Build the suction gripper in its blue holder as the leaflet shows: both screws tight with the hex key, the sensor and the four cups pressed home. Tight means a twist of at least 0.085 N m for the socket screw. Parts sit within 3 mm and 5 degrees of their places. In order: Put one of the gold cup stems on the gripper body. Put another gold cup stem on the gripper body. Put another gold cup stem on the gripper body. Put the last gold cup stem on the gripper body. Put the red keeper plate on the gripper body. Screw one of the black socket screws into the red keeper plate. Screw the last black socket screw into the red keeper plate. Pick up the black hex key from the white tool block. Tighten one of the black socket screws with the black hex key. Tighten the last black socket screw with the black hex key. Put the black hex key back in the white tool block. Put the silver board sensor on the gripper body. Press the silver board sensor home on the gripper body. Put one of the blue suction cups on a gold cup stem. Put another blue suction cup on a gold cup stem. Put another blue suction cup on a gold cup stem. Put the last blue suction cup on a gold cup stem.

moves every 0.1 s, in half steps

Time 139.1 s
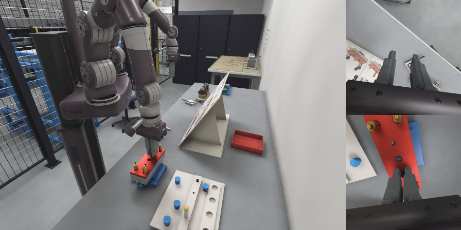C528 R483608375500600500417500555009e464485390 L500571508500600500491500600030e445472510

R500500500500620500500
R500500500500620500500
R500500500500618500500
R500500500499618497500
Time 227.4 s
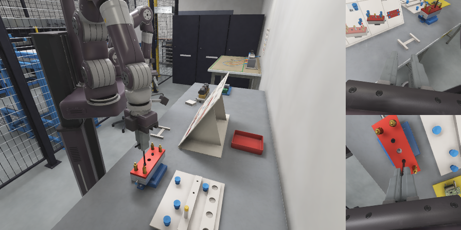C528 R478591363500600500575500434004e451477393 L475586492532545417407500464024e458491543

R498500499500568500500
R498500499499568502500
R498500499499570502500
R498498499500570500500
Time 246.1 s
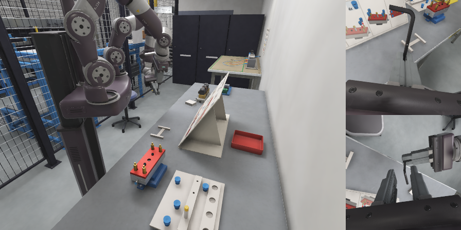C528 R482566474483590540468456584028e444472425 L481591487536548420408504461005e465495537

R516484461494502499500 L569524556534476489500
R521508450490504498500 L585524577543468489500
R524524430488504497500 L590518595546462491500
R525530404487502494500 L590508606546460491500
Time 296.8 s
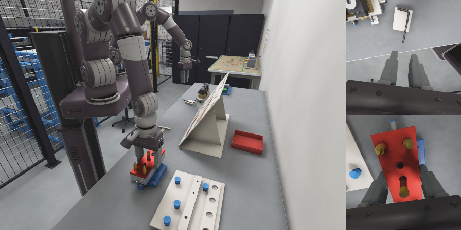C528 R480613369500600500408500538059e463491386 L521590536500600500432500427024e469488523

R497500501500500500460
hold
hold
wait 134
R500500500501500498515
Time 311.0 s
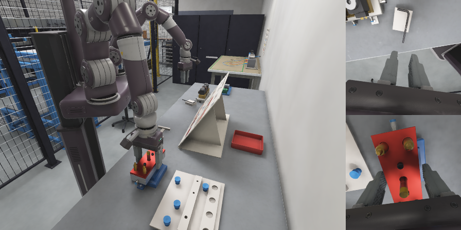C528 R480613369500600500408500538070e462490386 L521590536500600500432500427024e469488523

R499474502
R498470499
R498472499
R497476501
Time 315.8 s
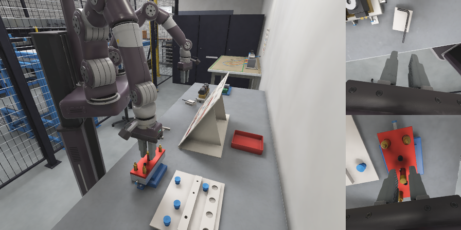C528 R480605369500600500408500538023e458485389 L521590536500600500432500427024e469488523

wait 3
R499496502
R499486502
R498472499
R498454499
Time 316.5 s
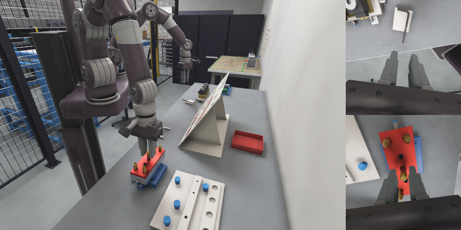C528 R480603369500600500408500538023e457483391 L521590536500600500432500427024e469488523

R500444500500500500508
R504456500
R515474496
R535490486
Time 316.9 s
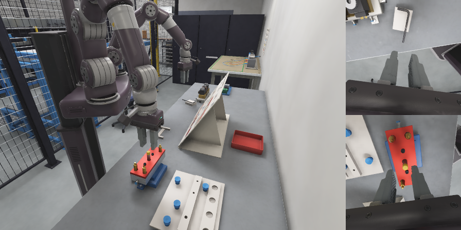C528 R482594368500600499407500538031e454479395 L521590536500600500432500427024e469488523

R555504477
R571524467
R576540460499500497500
R569548466
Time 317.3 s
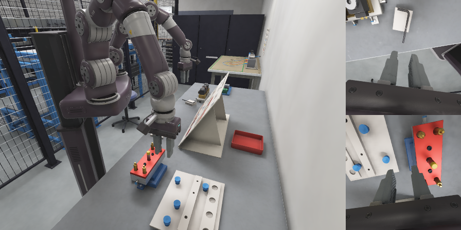C528 R494597363500600500408500538031e464485389 L521590536500600500432500427024e469488523

R555544477
R535532487500500500500
R519518493
R508508497
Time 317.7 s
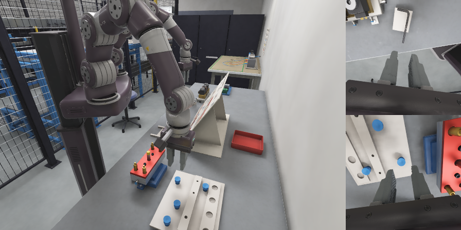C528 R505606358499600500407499538031e472493384 L521590536500600500432500427024e469487523

hold
hold
hold
R498510499
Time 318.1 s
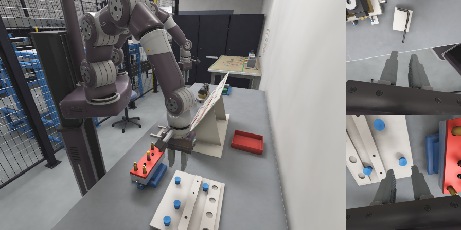C528 R506606358500600500407500538031e472494384 L521590536500600500432500427024e469487523

R498524499
R498540499
R498550499499500497500
R497552501
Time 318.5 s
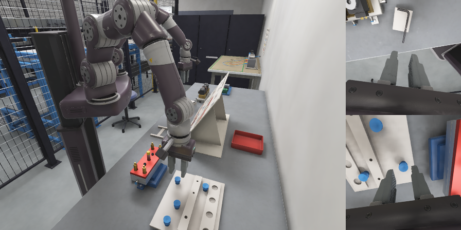C528 R506615357500600500407500538031e475499381 L521590536500600500432500427024e469487523

R497544501
R497532501
R497522501
R497510501
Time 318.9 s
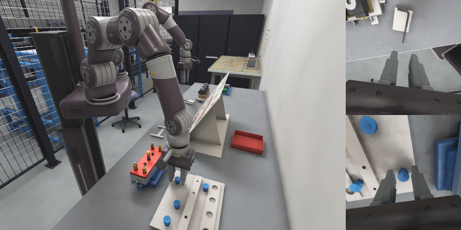C528 R506623357500600500407500538031e478505379 L521590536500600500432500427024e469487523

hold
hold
R499498502500500500469
hold
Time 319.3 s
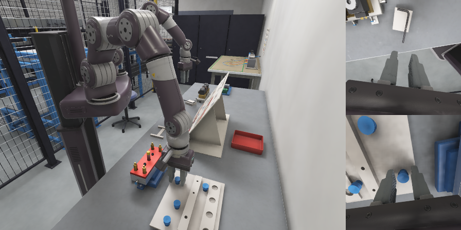C528 R506623357500600500407500538018e478505379 L521590536500600500432500427024e469487523

hold
R497498501
hold
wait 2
R497482501
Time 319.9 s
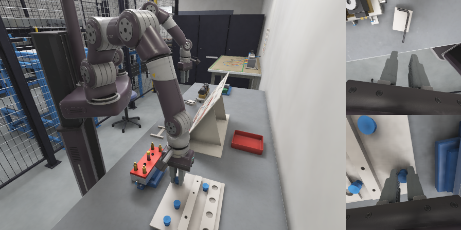C528 R506623357500600500407500538018e478505379 L521590536500600500432500427024e469487523

R498464499
R498436499
R496416500
R494414504
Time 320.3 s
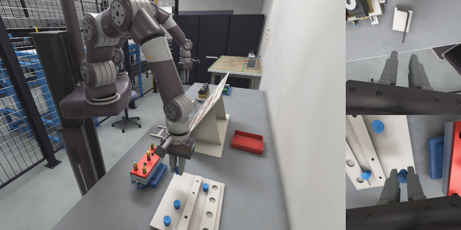C528 R505609357501600499407501538018e474496382 L521590536500600500432500427024e469487523

R491426509
R485444517
R475456530
R457454550
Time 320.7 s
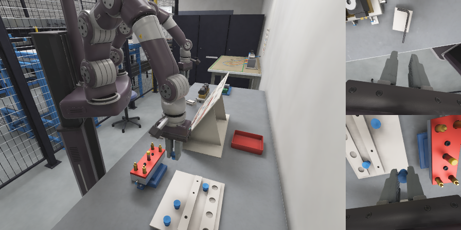C528 R501597362501600499407501538018e467487388 L521590536500600500432500427024e469488523

R440448567500500500500
R427456576
R424470577
R437484565
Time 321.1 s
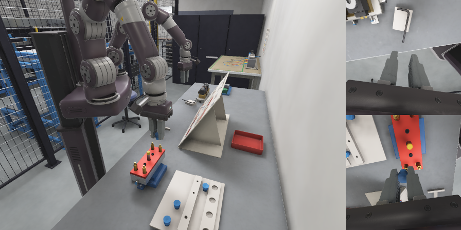C528 R487589378502600498408502538018e454477400 L521590536500600500432500427024e469488523

R458494549e476480524 Le500502500
R475510530
R486524516
R492528507502500501500
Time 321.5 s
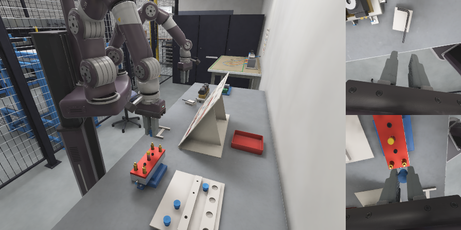C528 R482592383500600500408500538018e451475403 L521590536500600500432500427024e469488523

R495524502
R497514501
hold
hold
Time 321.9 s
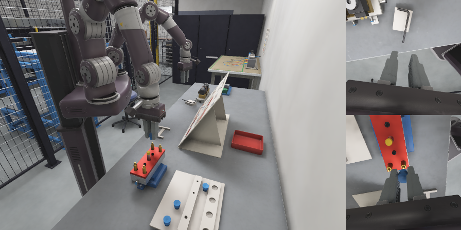C528 R482595384500600500408500538018e454477402 L521590536500600500432500427024e469488523

hold
R498500499
R497504501
R497508501
R497508501
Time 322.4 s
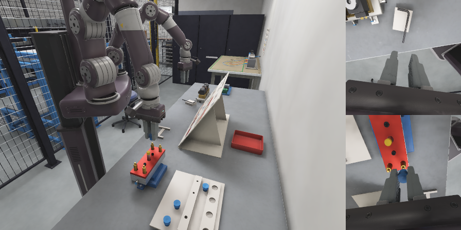C528 R482596384500600500408500538018e455477401 L521590536500600500432500427024e469488523

R499508502
R498508504
R497508503
R497508501
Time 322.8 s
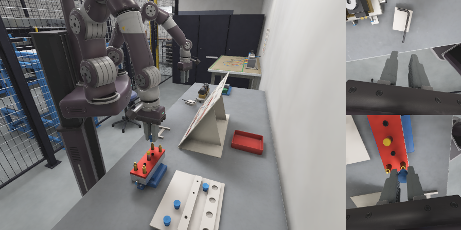C528 R482598384500600500408500538018e456478400 L521590536500600500432500427024e469488523

R498506499
R498506499
R497504501
R499504502
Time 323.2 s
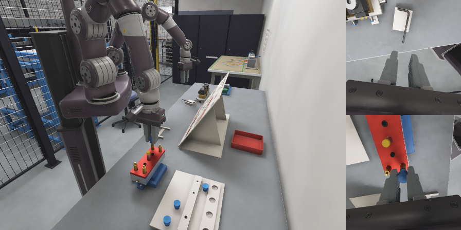C528 R482600384500600500408500538018e457479400 L521590536500600500432500427024e469488523

R500506500
R498508499
R498508499
R497506501
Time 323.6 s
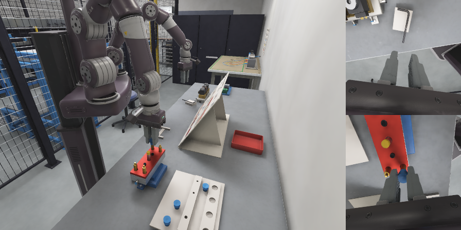C528 R482602384500600500408500538018e458480399 L521590536500600500432500427024e469488523

R497506501
R497498501
hold
hold
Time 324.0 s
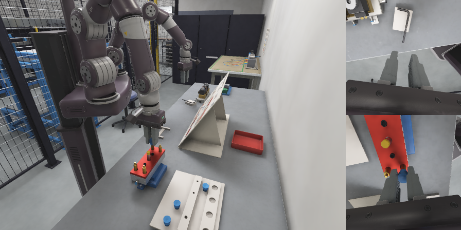C528 R482602384500600500408500538018e459480399 L521590536500600500432500427024e469488523

hold
hold
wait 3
R498496499
hold
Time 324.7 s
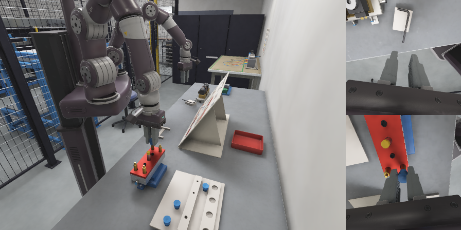C528 R482602384500600500408500538018e458480399 L521590536500600500432500427024e469488523

hold
hold
hold
R499498502
R499500502500500500514
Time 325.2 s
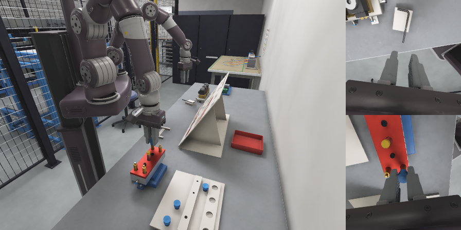C528 R482602384500600500408500538018e459480399 L521590536500600500432500427024e469488523

R497500501500500500508
hold
hold
hold
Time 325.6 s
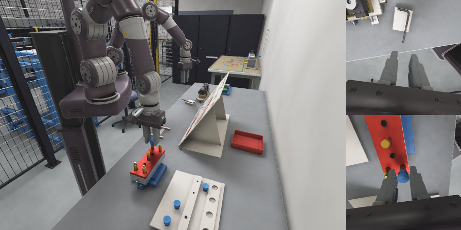C528 R482602384500600500408500538026e459480399 L521590536500600500432500427024e469488523

hold
R498496499
R498484499
R498470499
R500456496500502500500
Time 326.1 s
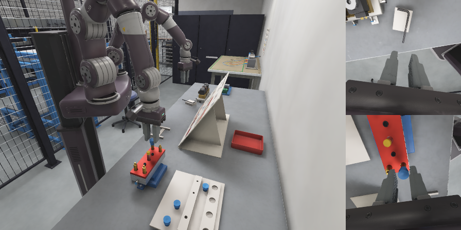C528 R482598384500600500408500538026e456479400 L521590536500600500432500427024e469488523

R500450487500504500505
R500464471500510500500
R504480453500518500500
R510488425500528500500
